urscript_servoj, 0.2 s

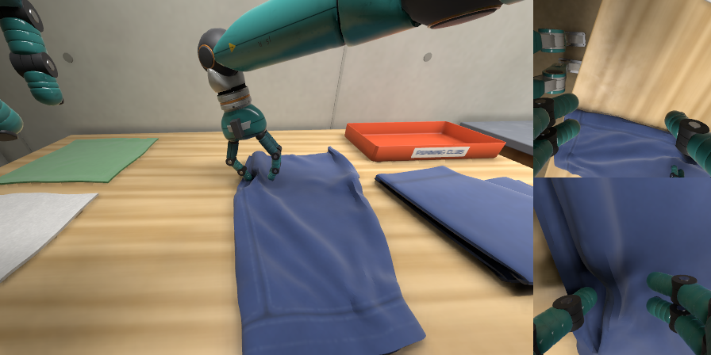R joints 84 22 -79 43 -98 91 -23, 560 -147 35, -13 -23 -96, -47 -84 26, 40, tips 0 -29 146, 12 28 146, -12 28 147. L joints 117 53 -93 113 112 -75 -98, 375 76 242, 0 0 -100, 100 5 0, 69, tips 0 44 146, 12 -43 147, -12 -42 146. Torso joints 486. Base. Head -20 32. Camera 192 -31 265, 80 -29 -53, -34 -94 0
servoj([1.4695, 0.3894, -1.3779, 0.7557, -1.7169, 1.5865, -0.3947]) # right
rq_move(174) # right
set_thumb([0.000, -0.029, 0.146]) # right
set_index([0.012, 0.028, 0.146]) # right
set_middle([-0.012, 0.028, 0.147]) # right
servoj([2.0383, 0.9280, -1.6214, 1.9724, 1.9522, -1.3108, -1.7190]) # left
rq_move(115) # left
set_thumb([0.000, 0.044, 0.146]) # left
set_index([0.012, -0.043, 0.147]) # left
set_middle([-0.012, -0.042, 0.146]) # left
set_torso([0.486])
set_base([0.000, 0.000, 0.0000])
set_head([-0.3485, 0.5593])

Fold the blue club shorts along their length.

servoj([1.4718, 0.5077, -1.3396, 0.9711, -1.6943, 1.5875, -0.2748]) # right
rq_move(163) # right
set_thumb([0.000, -0.032, 0.146]) # right
set_index([0.012, 0.031, 0.146]) # right
set_middle([-0.012, 0.030, 0.147]) # right
servoj([2.0394, 0.9239, -1.6212, 1.9709, 1.9527, -1.3113, -1.7164]) # left
rq_move(114) # left
set_thumb([0.000, 0.044, 0.145]) # left
set_middle([-0.012, -0.043, 0.146]) # left
set_base([0.000, 0.000, -0.0003])
